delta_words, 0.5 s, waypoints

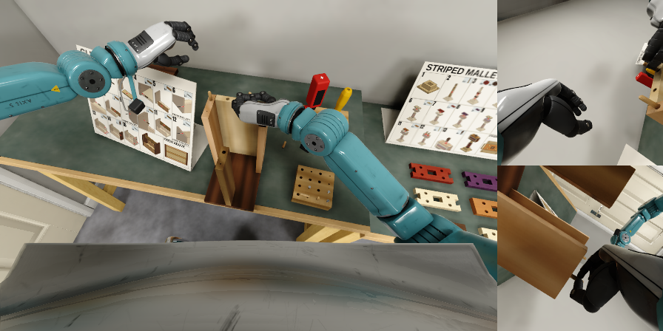R -1 386 404, -20 23 95, -98 -1 -20, 0, tips 18 36 106, 19 54 108, 6 44 65. L -144 327 480, 42 65 64, -62 71 -33, 21, tips 15 -29 124, 21 -65 126, 4 -65 126. Base. Head 0 62. Camera 1477, 0 88 47, 100 0 0

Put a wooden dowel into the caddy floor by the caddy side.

R right 1 down 3 away 1t500504498i500497498m500500500 L right 0 open 1t500500500i500500500m500500500 B500500500
